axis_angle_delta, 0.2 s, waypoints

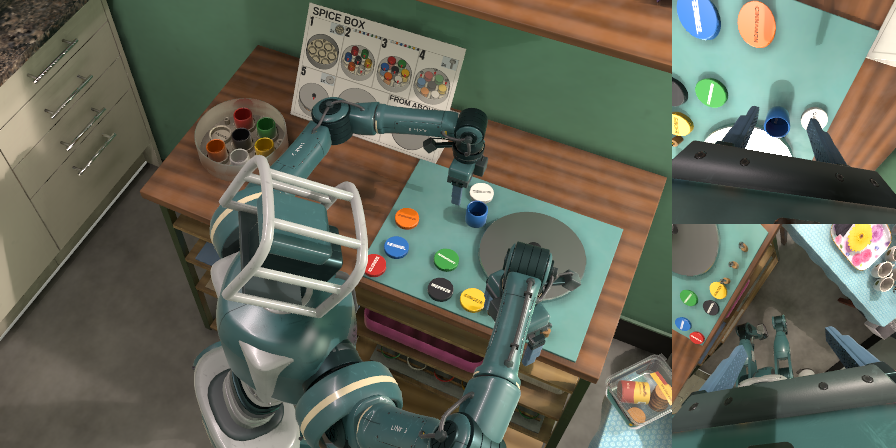R 351 -225 1132, 0 0 -100, 0 -100 0, 110. L 547 221 908, 0 0 -100, 77 63 0, 68. Base. Camera -147 -690 2348, 22 54 -81, 90 -43 -4

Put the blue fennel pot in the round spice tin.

right position: 0.0 0.0 0.0; rotation: 0.96 0.27 -0.03 0.1
left position: 2.0 -2.9 -0.6; rotation: -0.02 -0.05 -1.00 3.7
base: 0.0 0.0 0.0
